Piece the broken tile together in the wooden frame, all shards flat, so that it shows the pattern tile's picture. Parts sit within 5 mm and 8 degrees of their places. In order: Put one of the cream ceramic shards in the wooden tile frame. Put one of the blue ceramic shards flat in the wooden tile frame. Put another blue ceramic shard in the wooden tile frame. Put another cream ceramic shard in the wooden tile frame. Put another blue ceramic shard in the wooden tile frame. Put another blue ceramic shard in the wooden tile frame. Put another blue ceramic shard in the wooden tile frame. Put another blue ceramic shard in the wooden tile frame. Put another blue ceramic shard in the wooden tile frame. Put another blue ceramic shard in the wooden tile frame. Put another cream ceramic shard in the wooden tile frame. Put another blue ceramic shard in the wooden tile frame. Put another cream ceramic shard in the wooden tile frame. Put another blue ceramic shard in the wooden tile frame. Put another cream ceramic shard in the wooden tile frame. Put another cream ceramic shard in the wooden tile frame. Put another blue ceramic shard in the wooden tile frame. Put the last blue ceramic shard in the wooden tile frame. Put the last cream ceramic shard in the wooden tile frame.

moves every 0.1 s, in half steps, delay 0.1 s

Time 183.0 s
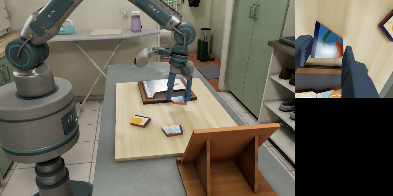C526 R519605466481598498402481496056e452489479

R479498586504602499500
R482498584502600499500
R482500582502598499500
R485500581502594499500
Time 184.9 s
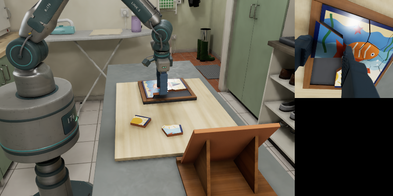C526 R512607501498598519487481597056e442480489

R498504499
R500514500
R500520500
R498518499
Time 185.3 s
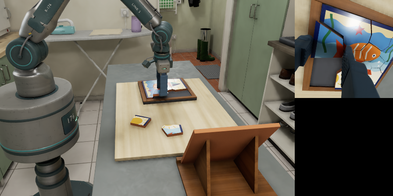C526 R512609501497598519487481597056e443481489

R497510503
R495504509
R495502509
hold
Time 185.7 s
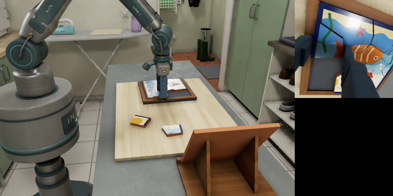C526 R512612502498598519487481597056e445482489

hold
R498498499502498501515
R498498499500498500503
R498498499500500500500
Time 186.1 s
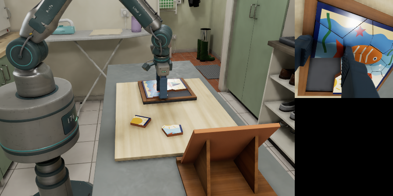C526 R511612502497598519486481597056e445482490

hold
hold
hold
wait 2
R498490499
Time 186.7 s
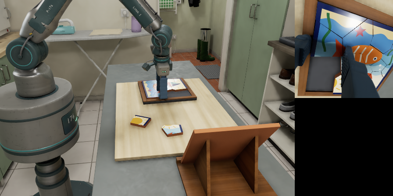C526 R512612502497598519486481597059e445482490

R498482499
R499472498
R498468493500496500514
R496468470500478500500
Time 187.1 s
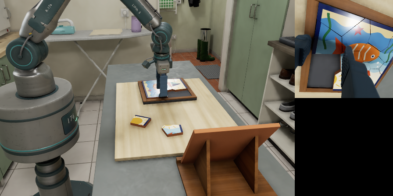C526 R512609502497598519486481597059e444481490

R497476441500458500500
R496486401500434500500
R493494373499416502500
R492498358498406501500
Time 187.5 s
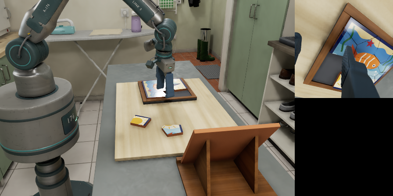C526 R511605488491598518454480587073e443481485

R493500354498402501500
R493500354498402501500
R495498355498402501500
R496500357496404501500
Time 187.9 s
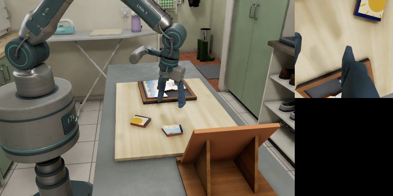C526 R511605459482598509410480538073e447485473

R496504363496406501500
R497512382496420501500
R496516407496438501500
R498514443494460498500
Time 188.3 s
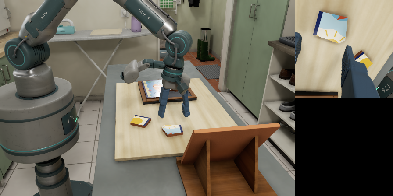C526 R510607433480598498404480479073e449490464

R498508472496480499500
R500502492496492499500
hold
hold
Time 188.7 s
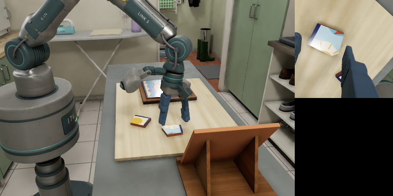C526 R510609427481598494408480466073e449492461

hold
hold
hold
R498498506
hold
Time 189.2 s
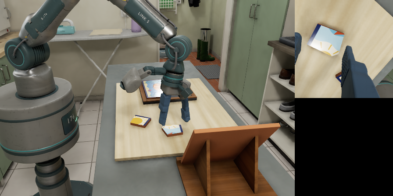C526 R511609427481598493408480466073e449492461

hold
hold
R499510502
R499522502
R498530501
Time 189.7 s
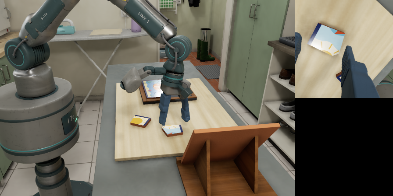C526 R511609427481598493408480467073e450492461

R498526501
R498520501
R499510502
R499502502
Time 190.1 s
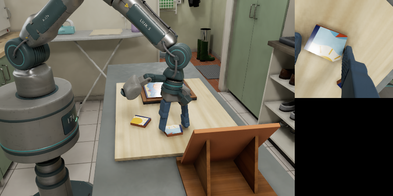C526 R510615427481598493408480467073e452495460

R499498502
R499498502500502500489
hold
hold
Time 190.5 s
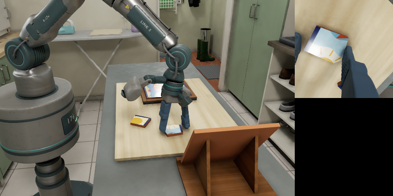C526 R511616427481598493408480467073e452495460

hold
hold
hold
R498496501500500500494
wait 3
R499486504
R499474504
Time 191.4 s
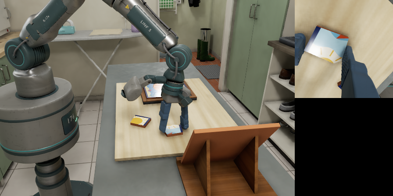C526 R511616427481598493408480467068e452495460

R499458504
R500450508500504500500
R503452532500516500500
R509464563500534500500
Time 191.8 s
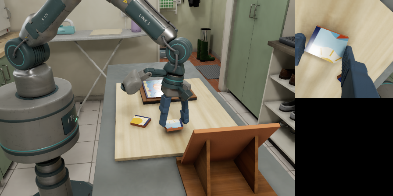C526 R511609428481598494407480468068e450492461

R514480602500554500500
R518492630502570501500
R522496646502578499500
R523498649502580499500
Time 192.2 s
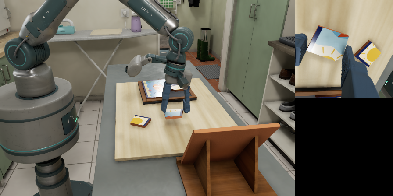C526 R514605446480598499402480502062e450490469

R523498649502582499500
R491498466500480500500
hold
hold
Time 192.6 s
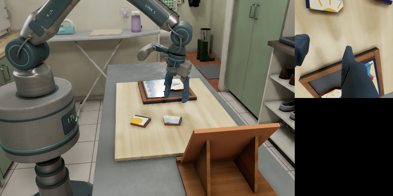C526 R517605466481598504409481536062e451488476

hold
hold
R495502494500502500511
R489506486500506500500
